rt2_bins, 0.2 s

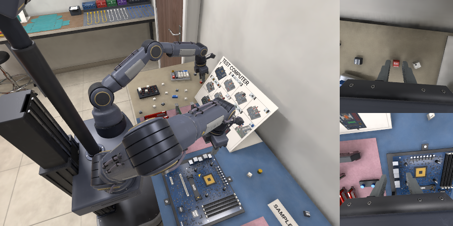R 461 -198 132, 0 0 -100, -2 -100 0, 47. L 698 348 34, 18 0 -98, 0 -100 0, 28. Base. Camera 189 -512 770, 20 64 -74, 95 -32 -2

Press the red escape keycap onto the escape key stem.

0 128 128 128 128 128 128 147 129 128 116 128 128 128 191 128 128 128
